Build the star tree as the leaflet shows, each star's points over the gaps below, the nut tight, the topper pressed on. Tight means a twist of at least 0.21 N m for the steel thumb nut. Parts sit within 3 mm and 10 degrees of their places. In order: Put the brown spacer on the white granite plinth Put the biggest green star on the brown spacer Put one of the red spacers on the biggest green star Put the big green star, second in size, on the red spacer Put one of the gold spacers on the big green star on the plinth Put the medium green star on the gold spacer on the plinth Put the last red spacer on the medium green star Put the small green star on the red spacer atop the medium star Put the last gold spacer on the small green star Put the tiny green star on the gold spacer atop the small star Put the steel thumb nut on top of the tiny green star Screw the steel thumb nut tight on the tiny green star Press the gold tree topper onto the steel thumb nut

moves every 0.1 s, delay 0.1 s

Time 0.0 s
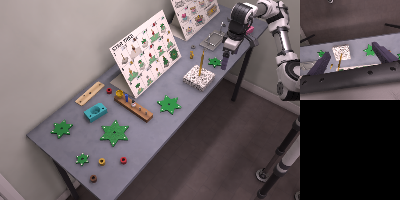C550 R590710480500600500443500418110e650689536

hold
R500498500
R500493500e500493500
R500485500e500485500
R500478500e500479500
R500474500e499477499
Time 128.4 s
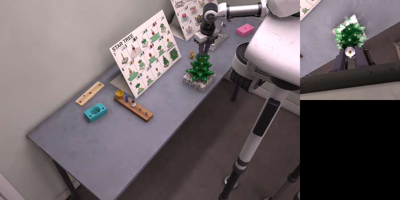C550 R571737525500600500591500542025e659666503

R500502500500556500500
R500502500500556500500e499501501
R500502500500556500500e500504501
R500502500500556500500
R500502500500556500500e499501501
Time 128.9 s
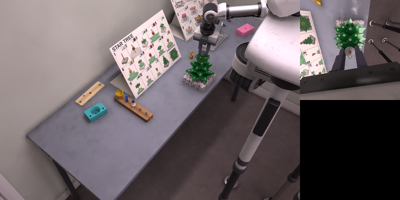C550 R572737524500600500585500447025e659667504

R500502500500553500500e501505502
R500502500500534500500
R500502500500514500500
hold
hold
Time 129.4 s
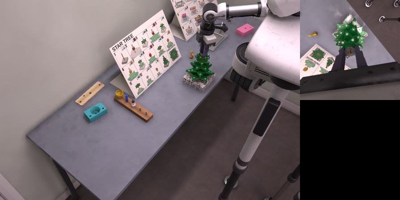C550 R572737524500600500531500405025e658666504

R500502500500500500514
R500502500500500500513
hold
hold
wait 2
R500499500500496500500
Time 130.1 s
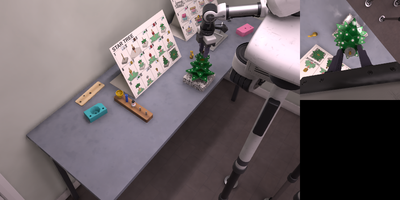C550 R572738524500600500531500405038e658666504

R500500500500478500500
R500500500500458500500
R500500500500448500500
R500500501500446500500
R500500500500445500500e502518504
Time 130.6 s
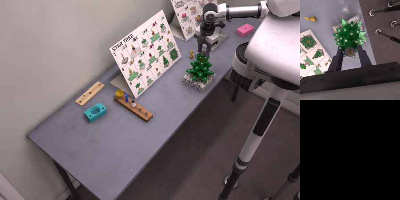C550 R572738524500600500572500431038e659670505

R500500500500445500500
R500500500500446500500
R500500500500446500500
R500500500500445500500
R500500500500445500500e499517504
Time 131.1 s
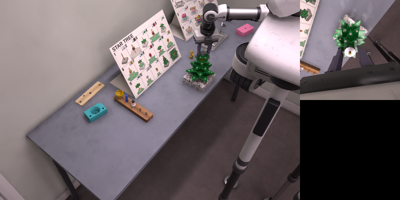C550 R572738525500600500598500521038e660678506

R500500500500445500500
R500500500500446500500
R500500500500446500500
R500500500500445500500
R500500500500445500500
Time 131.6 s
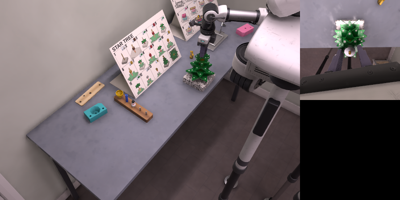C550 R571737525500600500537500593038e660686508

R500500500500445500500
R500501500500446500500
R500501500500446500500
R500500500500445500500
R500500500500445500500e501494499
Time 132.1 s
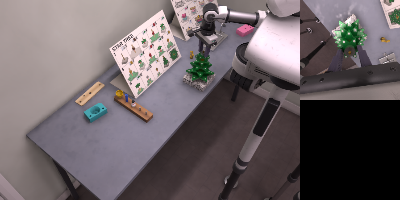C550 R571738524500600500435500576038e660692509

R500500500500445500500
R500500500500446500500
R499500500500446500500
R500500500500445500500e498503501
R500500500500445500500e502489498
